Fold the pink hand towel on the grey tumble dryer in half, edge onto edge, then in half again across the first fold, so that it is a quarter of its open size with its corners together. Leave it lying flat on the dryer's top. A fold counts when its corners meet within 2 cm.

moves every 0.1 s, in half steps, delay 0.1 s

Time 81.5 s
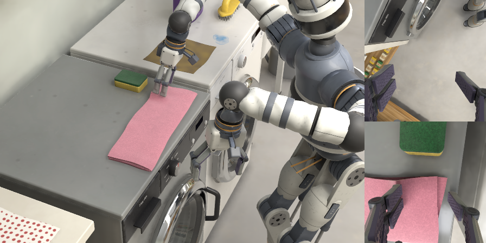C538 R487782656480598496534511593077e534704711 L523751522487599501597512521100e595706505

R500512500e493516505
hold
hold
hold
R500506500500500500489
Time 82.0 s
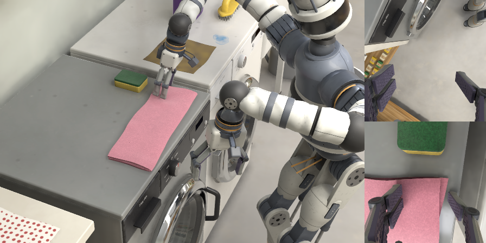C538 R487783656480598496534511593077e533706712 L523751522487599501597512522100e595706505

R500508500500500500478e496512505
R500506500e497518510
R500504500497500500466e500522516
R500504500494500501500e503522518
R500506503494500501490e503524518
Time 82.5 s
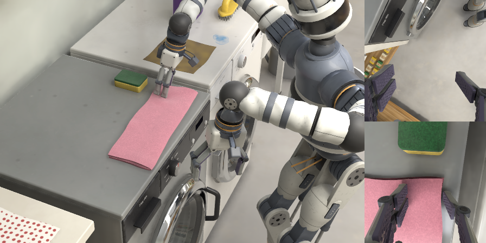C538 R487782655479598494534513593044e533710715 L523751522487599501597512521100e595706505

R502508504496500502490e503522515
R502508504497500503490e503520513
R500508503496498502490e503522513
R500508503494500501490e505526517
R500508500494500501490e503522513
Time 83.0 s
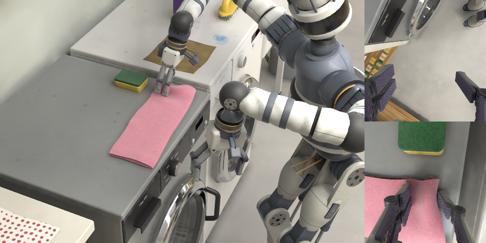C538 R487782656478597489533518593034e535715719 L523751522487599501597512521100e594706505

R500510500497500500490e499518507
R500512503500500500490e497514503
R500512500500500500490e497512503
R498512499500500500490e496514502
R499512502501500498490e496512502
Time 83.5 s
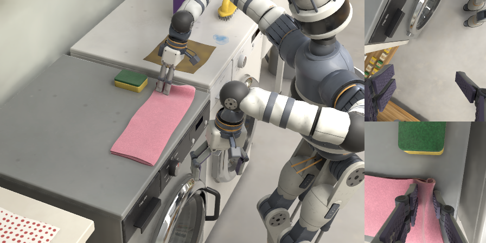C538 R487782656477596488533520592031e535719720 L523751522487599501597512521100e594706505

R500512503501500498490
R500510500503500500490
R500504503506500499490
R500494503511498496500
R502476504518498494490
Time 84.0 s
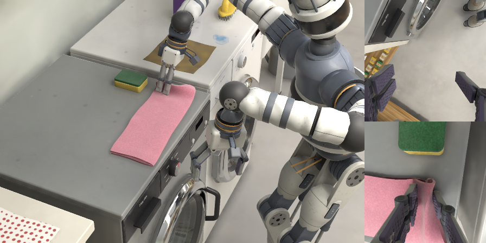C538 R487782656478597490533517593023e534718719 L523752522487599501597512522100e595705505

R502458507522500492490
R506448515522500492491e492466475
R508446525518500494493e499490494
R514446537511500496493e509512515
R518450548505500497494e517526529
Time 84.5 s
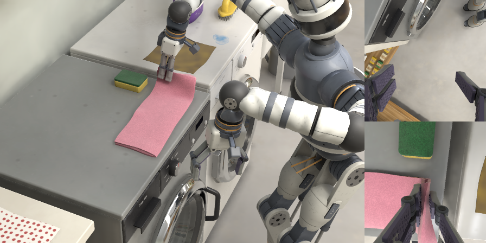C538 R489769661483598505534501594011e533714717 L523752522487599501597512522100e594706505

R519450553504500498494e522528533
R519456556504500498494e523528532
R517460555507500498500
R517462549
R511462532511502496500
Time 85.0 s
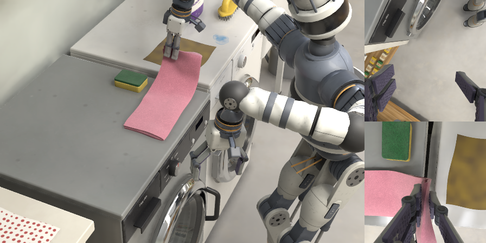C538 R494758674483598507533499594011e539720724 L523751522487599501597512521100e595706505

R501462508512502494500
R489460478515500494500
R482462455518500494500
R475474439521500494500
R469490434521500494500
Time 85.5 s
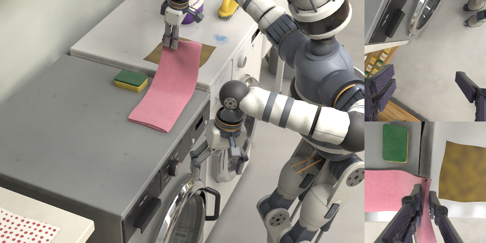C538 R491748668489597520534485593010e533707712 L523751522487599501597512521100e595705505

R466504431519498495500
R467512432519498495500
R473512445515498497500
R480510464510500498500
R490506484
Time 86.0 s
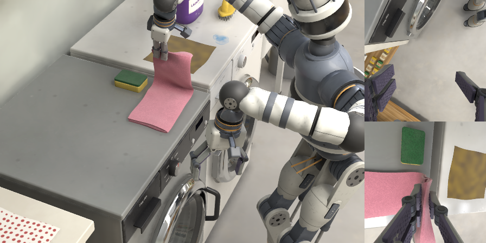C538 R484750654494594534532470590010e525700693 L523751522487599501597512521100e595705505

hold
hold
R500500500
R500500500503500500500
hold
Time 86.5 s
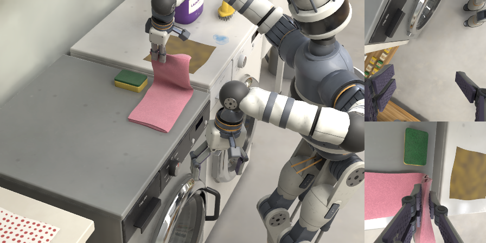C538 R484750653493594534532470590010e523700690 L523751522487599501597512522100e595706505

hold
hold
R495508491504500498500e498494483
R489516478508500496500e496488461
R483528461512502494500e487490430
R476538447515504494500e480498404
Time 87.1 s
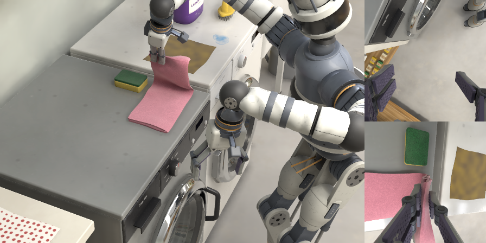C538 R483752651495593537532467589010e523699686 L523751522487599501597512521100e595705505

R471544441518504494500e479512393
R471548438518502494500e482522382
R474554443517502495500
R477550448515500497500
R482552455515500497500
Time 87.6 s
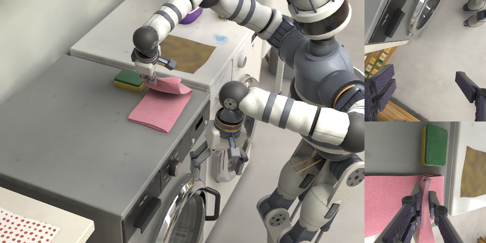C538 R476764636503586551532451581010e517706655 L523751522487599501597512521100e595706505

R483550458514500496500e498558413
R485544465514498496500e505558424
R488534470510498498500e505554437
R492522481507498498500
R496514489503500500522
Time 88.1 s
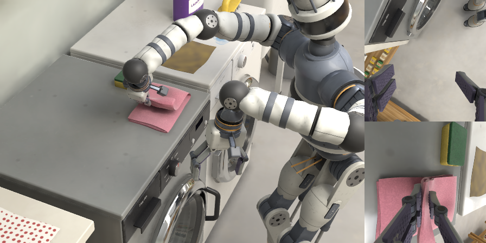C538 R472774627506580559530442576010e517718639 L523751522487599501597512521100e595705505

hold
R500504497
hold
R500500500
hold
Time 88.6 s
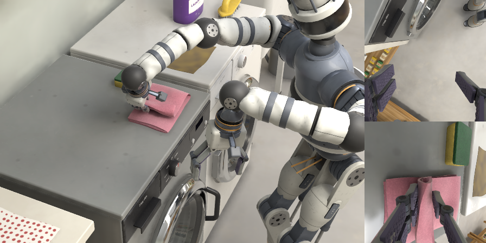C538 R472776625506580560530441575032e517721636 L523751522487599501597512521100e595706505

R500498500500500500503
R498498493500498503500
R494498485499496504504
R491496472498494509500
R486494463497494513503
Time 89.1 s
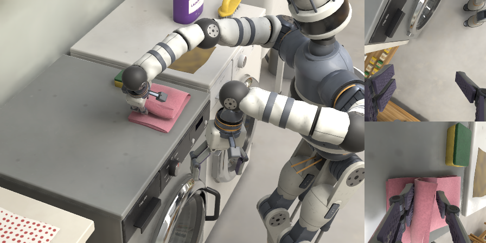C538 R471776623503580560530442576039e518722634 L523751522487599501597512521100e595706505

R484486456495492516500
R484480456492492517504
R485464457486494517500
R487450459480496515521
R499438466478498511500
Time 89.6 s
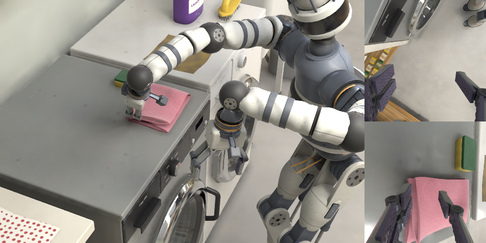C538 R467770612489584553533453582050e522719629 L523751522487599501597512521100e595706505

R514434470481500505532
R536436478487504497500
R555442483490506490521
R564446487494506485500
R566450492497506485500
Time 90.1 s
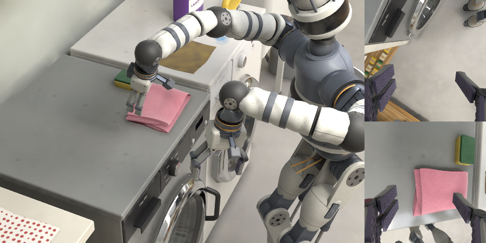C538 R473755606488590543535464586099e525708632 L523751522487599501597512522100e594706505

R552462493499504489500
R535474495499504492500
R517488498
R507496501
hold
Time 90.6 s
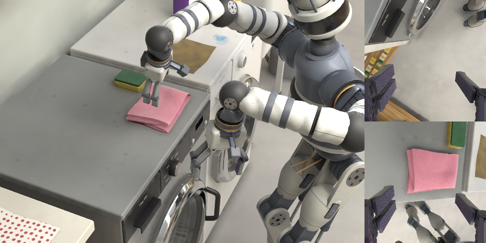C538 R485746604497591541535462586099e528702633 L523751522487599501597512521100e594706505

hold
hold
hold
hold
hold
